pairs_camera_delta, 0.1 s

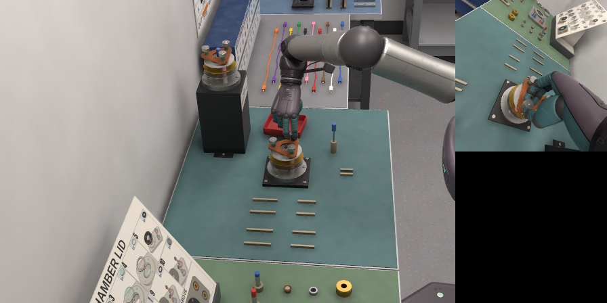R 185 -53 1814, 9 80 60, -30 59 -75, 12, tips 14 33 124, 25 61 125, 5 59 124, -10 41 57, -21 40 52. Base. Camera 1180, -8 -80 -60

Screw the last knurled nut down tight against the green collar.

position x=-1 y=+0 z=-1 rotation rx=+0.0 ry=+1.4 rz=+1.5 grip=-12 thumb thumb_x=+5 thumb_y=+28 thumb_z=-12 index index_x=-3 index_y=-14 index_z=-6 middle middle_x=+0 middle_y=-13 middle_z=-6 ring ring_x=-1 ring_y=+1 ring_z=-1 little little_x=+0 little_y=+1 little_z=-1 | base forward=+0 left=+0 turn_left=+0.0
